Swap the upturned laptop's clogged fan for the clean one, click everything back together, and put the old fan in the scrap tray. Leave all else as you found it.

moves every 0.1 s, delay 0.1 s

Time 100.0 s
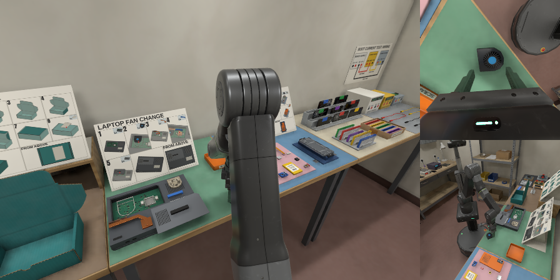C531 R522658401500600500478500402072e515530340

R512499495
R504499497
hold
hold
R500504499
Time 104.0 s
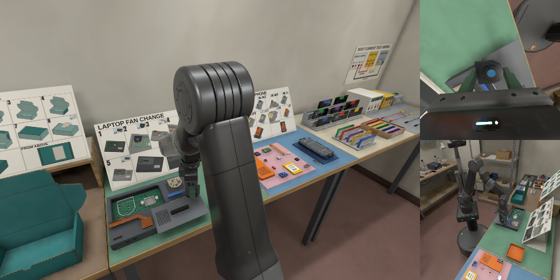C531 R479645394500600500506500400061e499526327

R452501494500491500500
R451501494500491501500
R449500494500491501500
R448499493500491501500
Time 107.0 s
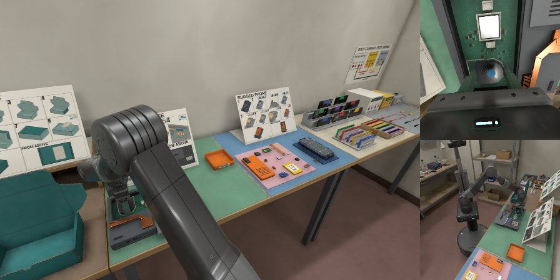C531 R417659387500600500544500410061e464545329

R501502499
R501501499
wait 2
R501501499500500500514
R501501499500500500511
hold
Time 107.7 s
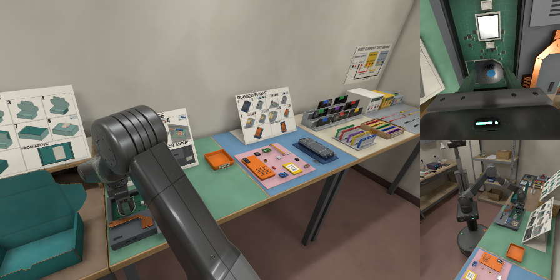C531 R417660387500600500544500410061e463546329

hold
hold
hold
R501494500
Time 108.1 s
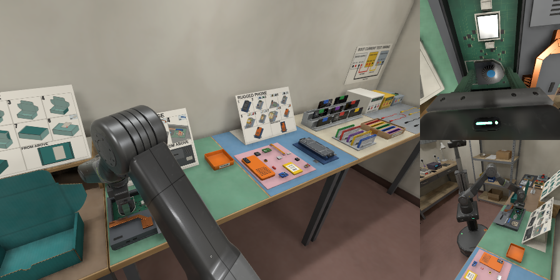C531 R417660387500600500544500410072e463546329

R501485500
R502476498
R503470495
R507474489501500500500
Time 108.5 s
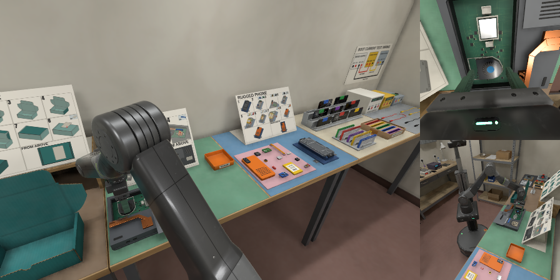C531 R417653387500600500544500410072e465543328

R513484482502500501500
R518493476502500501460
R521499470502500501460
R521502471502499501460
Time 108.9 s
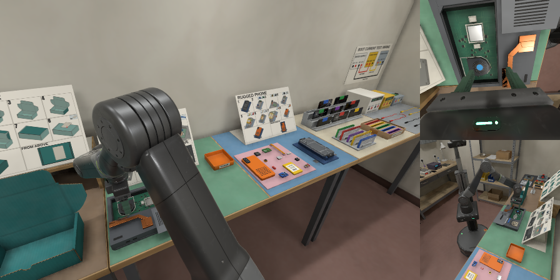C531 R423647378499600503544503410072e472535321

R518502476502499501500
R511500485501500501463
R505500493
hold
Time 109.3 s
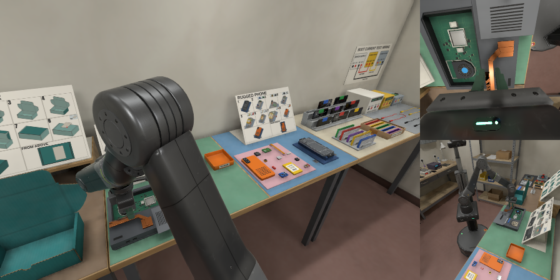C531 R429648370497600505544506411023e477529314

R501500500
hold
hold
hold
R502505500
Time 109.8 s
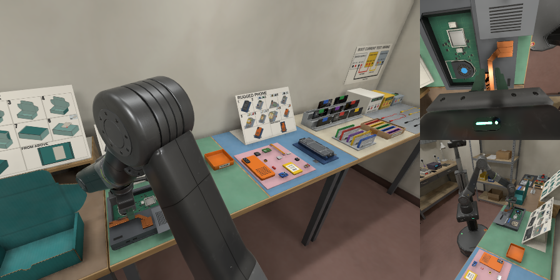C531 R429648369497600505544506411023e477529314

R502511500
R502512500
R501510500
R501506500
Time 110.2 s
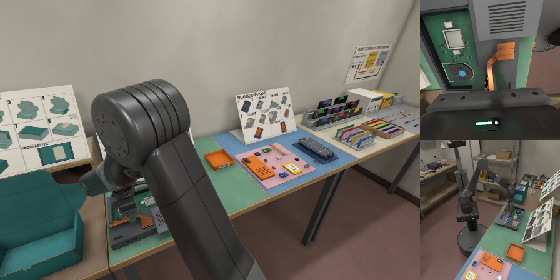C531 R429652369497600505544505411023e476530315

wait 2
R501499499500500500478
hold
R501500500
hold
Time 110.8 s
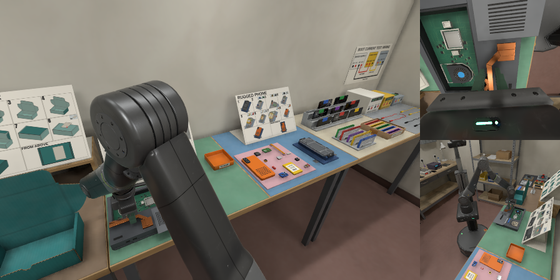C531 R429654369498600505544505411023e475531316

hold
hold
R501498499
R501493499
R501488500
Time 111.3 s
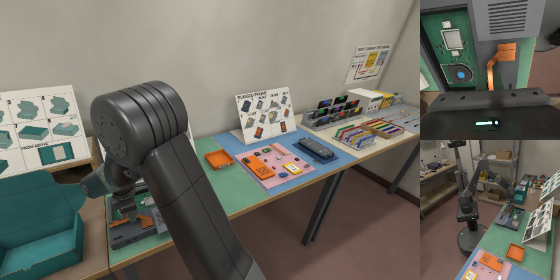C531 R430654369498600505544505411011e475531316

R501483500
R500481500
R500487499
hold
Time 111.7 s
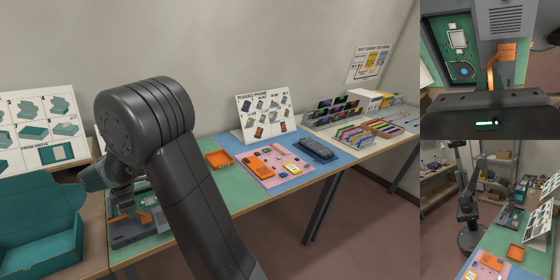C531 R429647369497600505544506411011e478529314

R501499500
hold
R501499501
R499499509499500499500
R497499520
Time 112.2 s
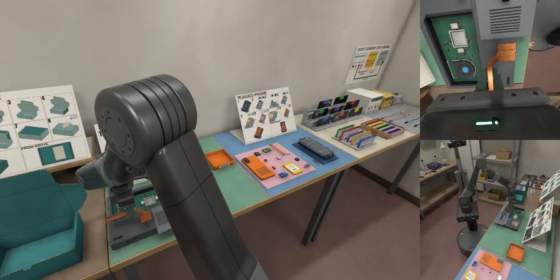C531 R429646370498600505544505411011e478528314

R495499532499500500500
R494499539499500500500
R493500541498500499500
R492500540498500499500
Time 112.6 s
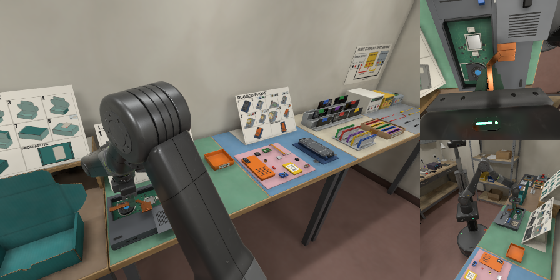C531 R427646382499600503545503411011e475533321

R494504534
R496509525499500500500
R498515515
R499518507
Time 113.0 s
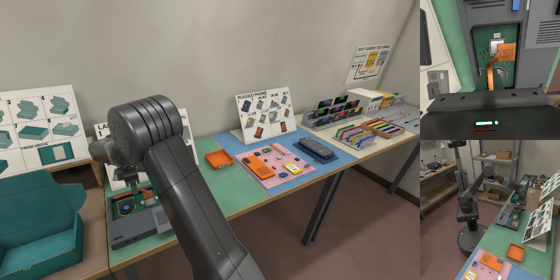C531 R424648397500600500545500410011e470542332

R500518503501500500500
R501516501
R501510499
hold
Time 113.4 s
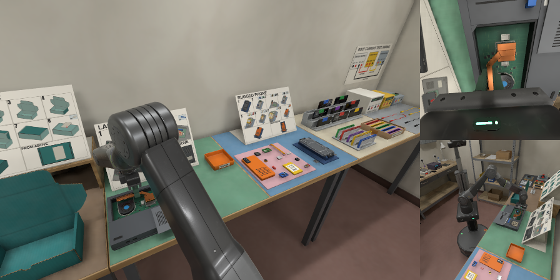C531 R424656399500600500545500411011e467546335

hold
hold
R500501500
R500503500
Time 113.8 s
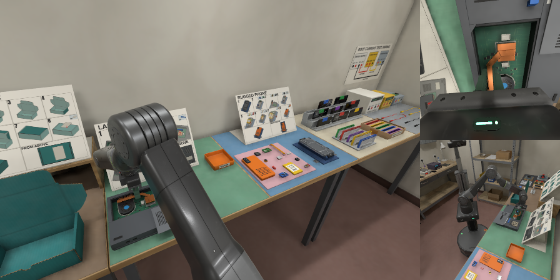C531 R424657399500600500545500411011e467547335

R501503500
R501502499
R501502499
R501503499
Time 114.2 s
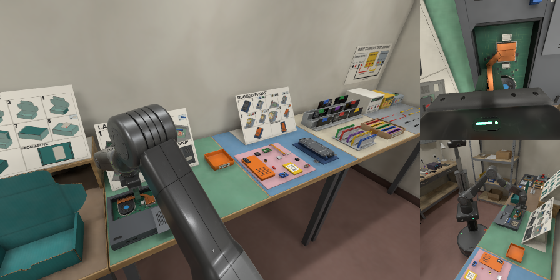C531 R424659399500600500545500411011e467548336

hold
hold
R501501499500500500515
R501501499500500500511
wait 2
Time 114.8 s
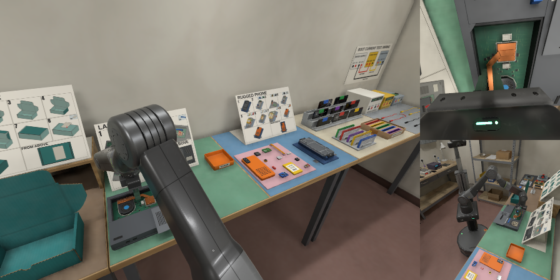C531 R424659399500600500545500410012e467548336

hold
hold
R500493500
R500482500
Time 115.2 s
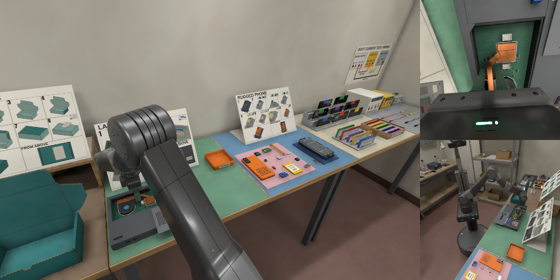C531 R424660399500600500545500410022e467548336

R504473499
R510470498
R521476498500500500506
R534488499
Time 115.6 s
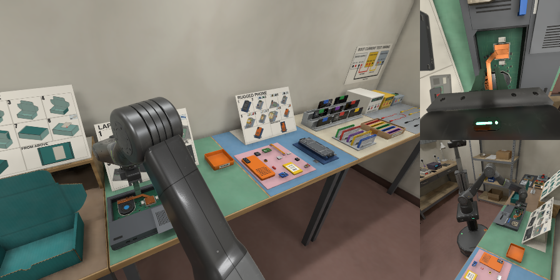C531 R427649399500600501545501411022e470543333

R543497499
R547501499
R548502499
R548503499
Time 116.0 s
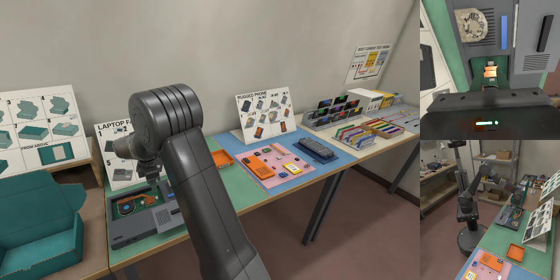C531 R445648399500600500545500411028e480536332

R543502499
R535502500
R523501500
R510501500
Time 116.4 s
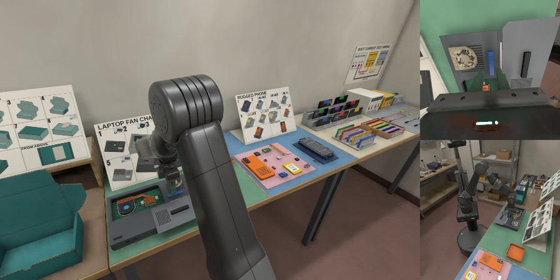C531 R462649399500600500545500411028e488532332

hold
hold
hold
R501503500
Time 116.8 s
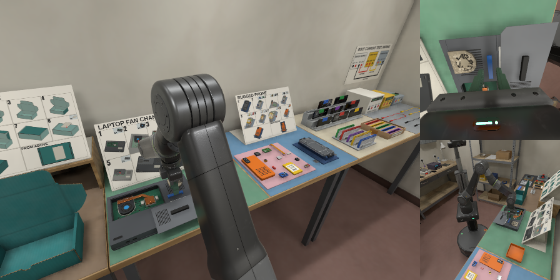C531 R463649399500600500545500411028e489532332

R501508500
R502511500
R502510499
R502505499
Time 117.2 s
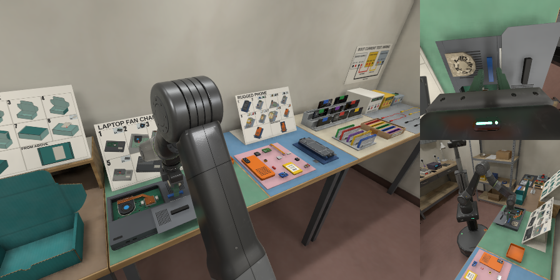C531 R463653399500600500545500411028e488533333

R501501499
hold
R500499499500500500472
hold
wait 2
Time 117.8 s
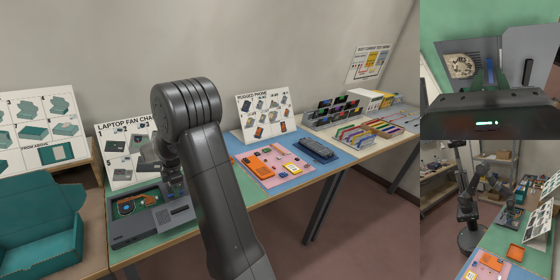C531 R463654399500600500545500411028e488534334

hold
hold
R501496499
R501491499
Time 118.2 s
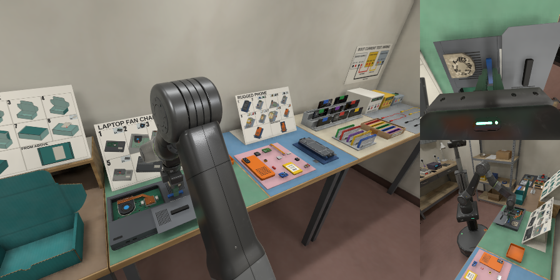C531 R463654399500600500545500411011e488534334

R501485499
R501481499
R500484499
R500492500
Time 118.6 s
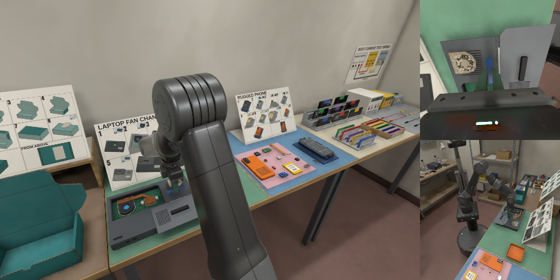C531 R464647399500600500545500410011e490531331

hold
hold
hold
R490499497
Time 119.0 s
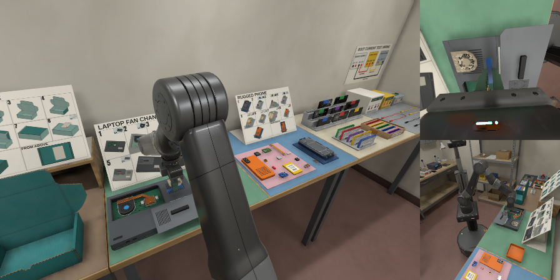C531 R463646399500600500545500411011e490531331

R478499495
R467499494
R461498495
R460501494500501500500
